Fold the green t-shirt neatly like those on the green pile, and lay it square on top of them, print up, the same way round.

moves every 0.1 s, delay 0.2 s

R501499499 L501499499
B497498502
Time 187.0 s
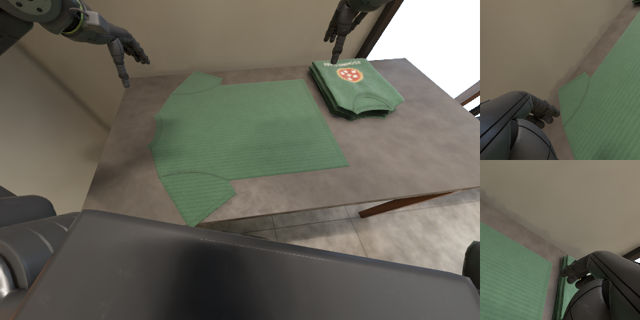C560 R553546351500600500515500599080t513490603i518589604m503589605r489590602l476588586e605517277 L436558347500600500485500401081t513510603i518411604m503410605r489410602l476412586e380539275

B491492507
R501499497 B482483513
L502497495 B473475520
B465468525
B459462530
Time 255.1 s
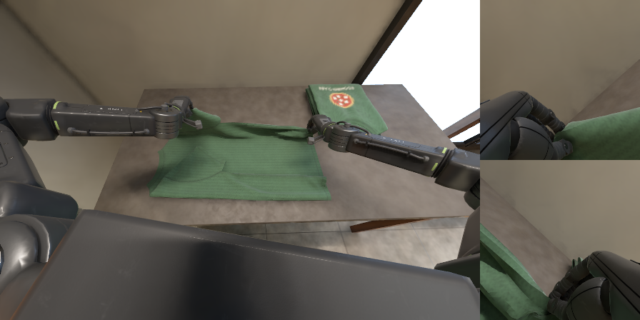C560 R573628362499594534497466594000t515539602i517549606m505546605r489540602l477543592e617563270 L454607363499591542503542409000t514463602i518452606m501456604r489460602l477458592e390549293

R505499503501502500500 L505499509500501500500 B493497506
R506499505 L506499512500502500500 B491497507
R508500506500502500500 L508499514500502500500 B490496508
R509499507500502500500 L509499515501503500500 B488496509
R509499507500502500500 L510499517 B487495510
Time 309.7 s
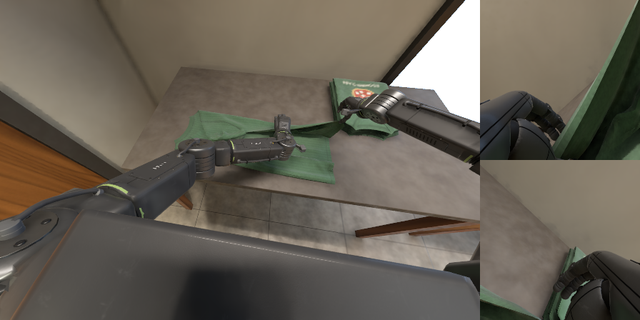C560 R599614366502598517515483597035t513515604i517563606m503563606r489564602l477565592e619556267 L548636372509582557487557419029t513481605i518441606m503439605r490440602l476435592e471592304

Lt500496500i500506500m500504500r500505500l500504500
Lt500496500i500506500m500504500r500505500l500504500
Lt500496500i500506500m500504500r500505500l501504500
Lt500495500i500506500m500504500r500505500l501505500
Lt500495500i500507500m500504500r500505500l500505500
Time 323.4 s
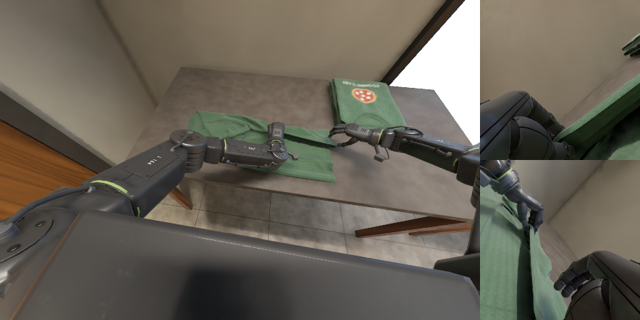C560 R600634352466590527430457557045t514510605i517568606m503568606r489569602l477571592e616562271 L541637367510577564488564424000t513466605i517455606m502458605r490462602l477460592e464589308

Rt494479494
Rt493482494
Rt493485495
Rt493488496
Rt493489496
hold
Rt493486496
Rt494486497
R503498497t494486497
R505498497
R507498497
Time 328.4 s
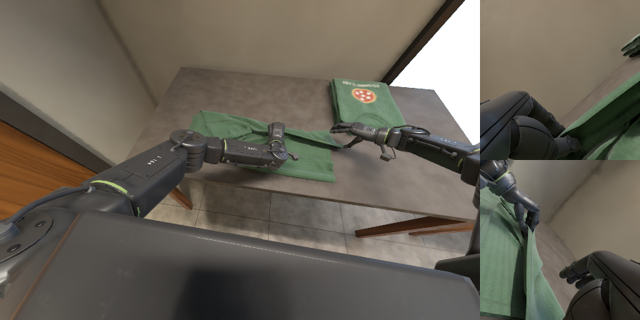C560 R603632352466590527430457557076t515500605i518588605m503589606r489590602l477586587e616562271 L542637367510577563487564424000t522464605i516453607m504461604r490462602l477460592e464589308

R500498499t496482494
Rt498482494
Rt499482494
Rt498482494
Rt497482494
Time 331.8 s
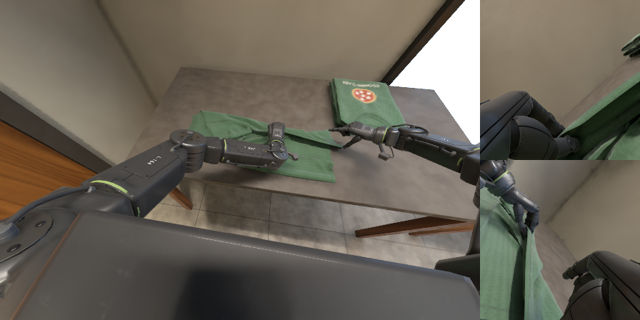C560 R602632352466590527430456557056t514493604i513589604m505536563r492534556l482532550e616561271 L542637367510577563488564424000t522464605i516453607m504461604r490462602l477460592e464589308

Rt499497499
Ri501500500m500500504r500500501
Ri502500500m500503518r500499513l501498506
Ri504500500m499523536r498511534l500501524
R501498498i504501500m498542535r498537544l497523539
Rt496487497m499548521r497556530l494548531
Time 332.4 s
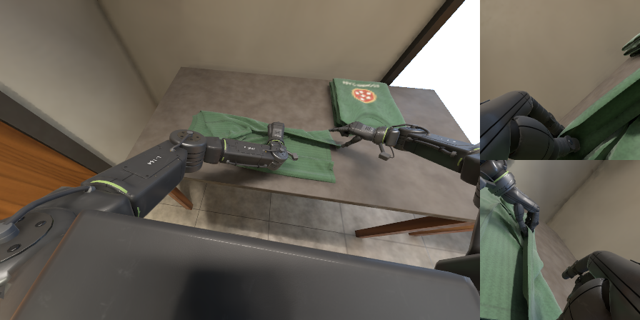C560 R602632352466590527430457557048t517502606i514588604m505537576r492532565l483531554e616561271 L541637367510577564488564424000t522464605i516453607m504461604r490462602l477460592e464589308

Rm500528505r500540511l494549511
Rt495484496m500515500r501518499l498528497
Rt494482494r500508498l500511496
Rt493480493l500507497
Rt493480493
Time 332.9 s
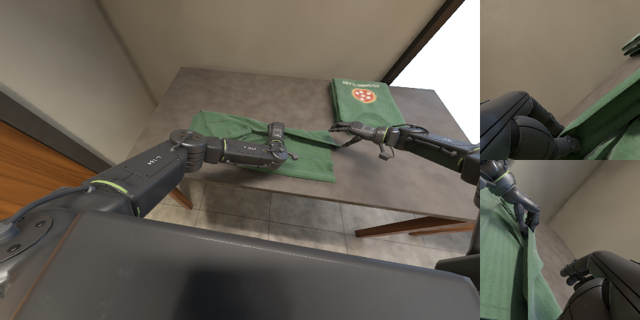C560 R602632352466590527430457557075t517501606i518590604m503588605r490585603l477583589e616561271 L541637367510577564488564424000t522464605i516453607m504461604r490462602l477460592e464589308

Rt493480492r500501500
R501498498500500499500t493479491
R502498499500503499500t492478491
R503498499500506499500t492479490
R504498500500508499500t492479490
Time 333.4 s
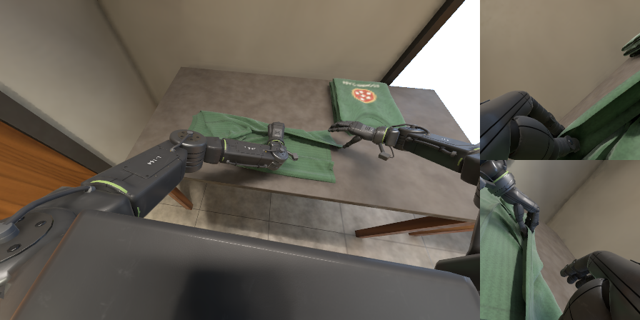C560 R602631352466590527430457557080t515495605i518590604m503590605r489590602l477588586e616561271 L541637367510577564488564424000t522464605i516453607m504461604r490462602l477460592e464589308

R504498500501509499500t492479489
R505498501501510499500t492479489
R505498501501511499500t491479489
R505498500500512499500
R505497500500513500500t490480489
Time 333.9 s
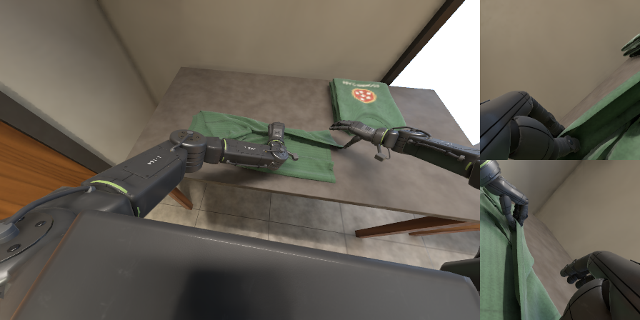C560 R603631354469590532439456566080t515490604i518590604m503590605r489590602l477588585e619560267 L542637367510577563487564424000t522464605i516453607m504461604r490462602l477460592e464589308

R506497500501513500500t489481489
R507498500501514499500
R507498500501514499500t487483490
R506499500501515499500t486485490
R507498500501516499500t485486491
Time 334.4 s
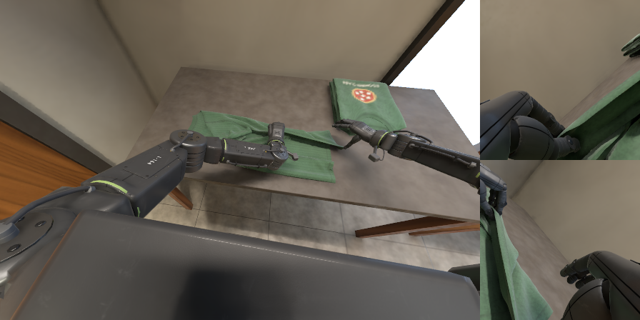C560 R604631355476589539455454576080t517487602i518590604m503590605r489590602l477588585e622560262 L542637367510577563487564424000t522464605i516453607m504461604r490462602l477460592e464589308

R507498500501516499500t484487491
R508498500501516499500t484489492
R507498500502516499500t483489492
R506499499502517499500t482490493
R505498498501517498500t482491493
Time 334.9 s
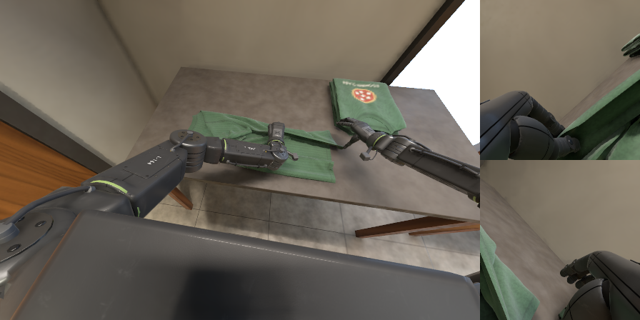C560 R607630357485588545475452584080t516486602i518590604m503590605r489590602l477588585e624564255 L542637367510577563487564424000t522464605i516453607m504461604r490462602l477460592e464589308

R506498497501517498500t482493493
R508498497501517498500t482494494
R509499496501518498500t482496494
R509498497502518498500t482496495
R508498497502519498500t482497495
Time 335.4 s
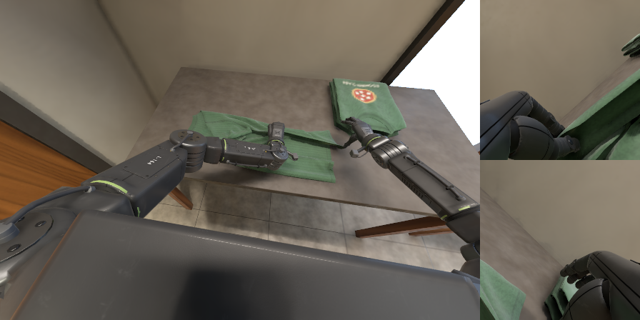C560 R609630357497587549499451587080t514485602i518590604m503590605r489590602l477588585e620582244 L541637367510577563488564424000t522464605i516453607m504461604r490462602l477460592e464589308

R508498498502517498500t482498495
R506499498501512498500t481499496
Rt481501496
hold
Rt481502496
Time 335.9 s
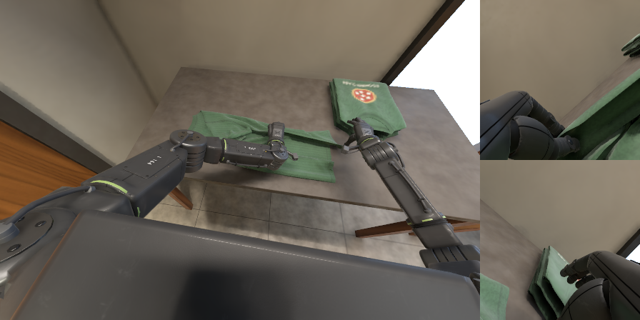C560 R612629357510586550520449584080t514485601i518590604m503590605r489590602l477588585e612597241 L542637367510577563488564424000t522464605i516453607m504461604r490462602l477460592e465589308

Rt480502496
Rt481501497
R502499498499500498500t483501497
R504498498500505498500t484501497
R505498498500511498500t485501498
R506498497501516498500t486501498
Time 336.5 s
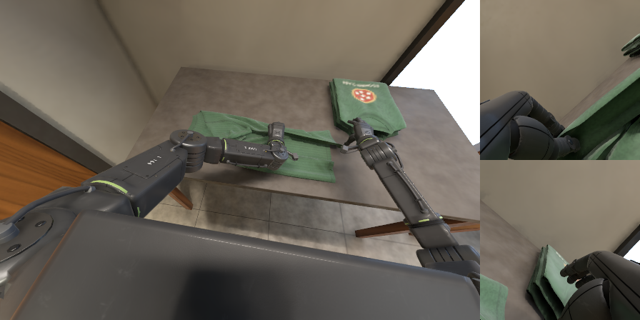C560 R612629357510586550521449583080t514487602i518590604m503590605r489590602l477588585e611598241 L542637367510577564488564424000t522464605i516453607m504461604r490462602l477460592e465589308

R506499497501517497500t487501498
R506498496501518497500t486502499
R506498496501517497500t487503499
R505498496501517498500t487504500
R505498496501517498500t487505500
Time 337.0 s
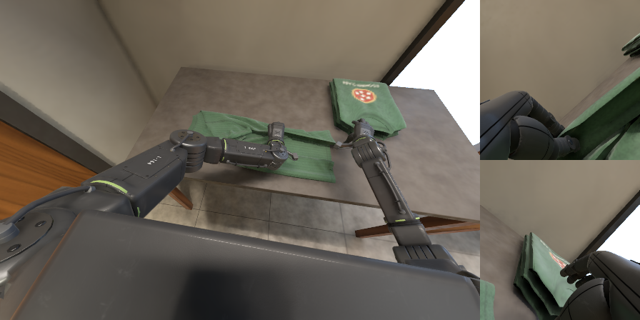C560 R614629356522585548538448576080t517486602i518590604m503590605r489590602l477588585e602606242 L541637367510577564488564424000t522464605i516453607m504461604r490462602l477460592e465589308

R504499497501516498500t488506501
R504498497500516497500t489507501
R504498497500515497500t490508501e485506513
R503498496500515497500t490509502
R503498496501514497500t491508502
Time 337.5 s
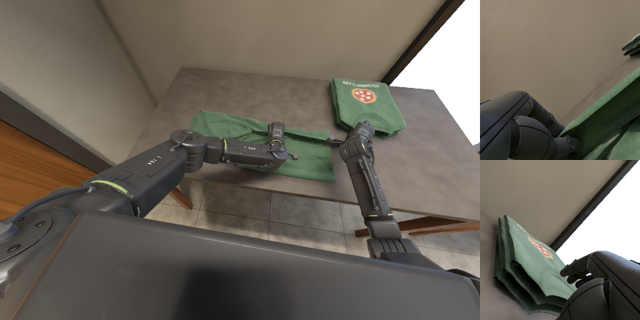C560 R616629355534584542556446563080t519485602i518590604m503590605r489590602l477588585e592612246 L541637367510577564488564424000t522464605i516453607m504461604r490462602l477460592e465589308

R503498496501513498500t491509502
R503497496500513498500t490510502
R503497496500512498500t489511502
R503498496500512498500
R503498497500511498500t488509502
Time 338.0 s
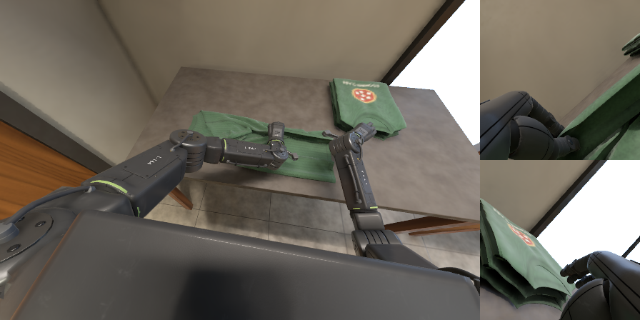C560 R617628354544583534567445549080t522489603i518590604m503590605r489590602l477588585e585614251 L541637367510577564488564424000t522464605i516453607m504461604r490462602l477460592e465589308

R502498497500510498500
R502498497500508498500t488509502e489501509
R502498497500505498500
R502498497500503498500t488512502
hold
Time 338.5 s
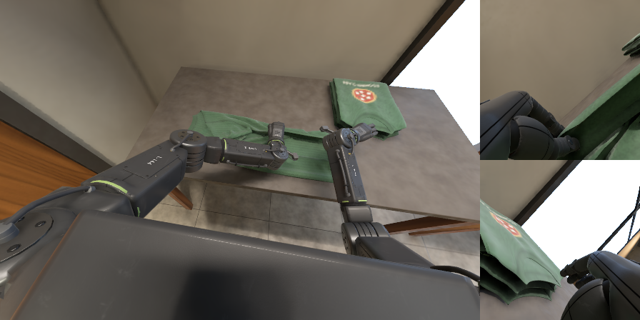C560 R618628353549583527574444538080t521488603i518590604m503590605r489590602l477588585e580615256 L542637367510577564488564424000t522464605i516453607m504461604r490462602l477460592e465589308

Rt488514503
R502499499
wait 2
Rt488513502
hold
Rt488512502
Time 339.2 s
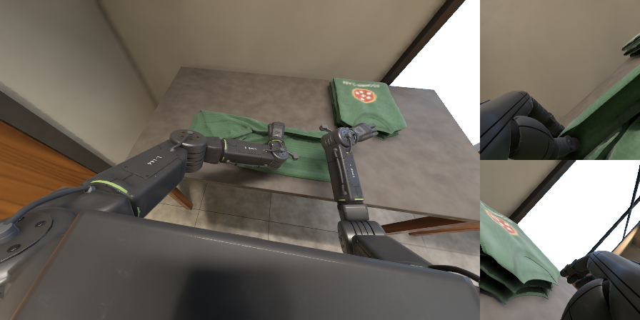C560 R618628353550582526574443536080t518487602i518590604m503590605r489590602l477588585e579615257 L542637367510577564488564424000t522464605i516453607m504461604r490462602l477460592e465589308

Rt488512502
Rt488511501
Rt488510501
Rt488509501
Rt488506500
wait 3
Rt489506500
hold
Rt490506500
hold
hold
Rt490507500
hold
hold
Rt489506501
hold
hold
Rt489509501
hold
Rt489509501
Rt489508502
Rt489508502
Rt488509502
hold
Rt489512502
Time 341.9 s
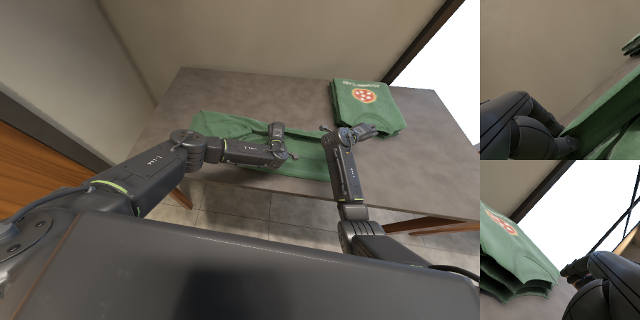C560 R618628353550582526574443536080t517484601i518590604m503590605r489590602l477588585e579615257 L542637367510577564488564424000t522464605i516453607m504461604r490462602l477460592e465589308

hold
hold
Rt489508501
Rt489507500
hold
hold
hold
Rt489506500
Rt489506500
hold
Rt490506500
hold
Rt489507501
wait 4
Rt489509501
hold
